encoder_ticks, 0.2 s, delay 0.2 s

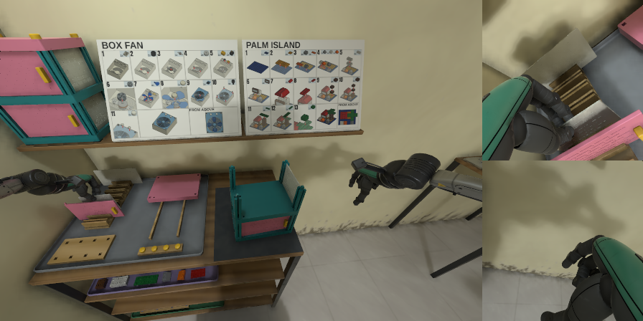R joints 88 94 -102 115 -128 50 -119, 439 -436 992, 3 6 -100, 92 -39 0, 44, tips 15 6 125, 15 87 125, 6 43 75, -10 40 66, -21 39 60. L joints 77 60 -100 52 110 -29 -17, 590 519 910, 2 1 -100, -100 1 -2, 0, tips 15 -40 124, 24 -54 126, 6 -54 125, -10 -41 58, -21 -40 52. Torso joints 354. Base. Head -6 36. Camera 101 -9 1425, 79 -9 -61, -11 -99 0
3050,3118,884,3362,596,2611,698,44,15,6,125,15,87,125,6,43,75,-10,40,66,-21,39,60,2919,2725,910,2638,3294,1712,1854,0,15,-40,124,24,-54,126,6,-54,125,-10,-41,58,-21,-40,52,354,0,0,2048,1979,2458

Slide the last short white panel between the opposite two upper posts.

3047,3115,881,3359,593,2607,702,44,15,6,125,15,87,125,6,43,75,-10,41,66,-21,39,60,2951,2735,874,2655,3301,1711,1864,0,17,-52,120,22,-47,123,6,-49,123,-10,-42,56,-21,-41,51,357,0,0,2048,1979,2458
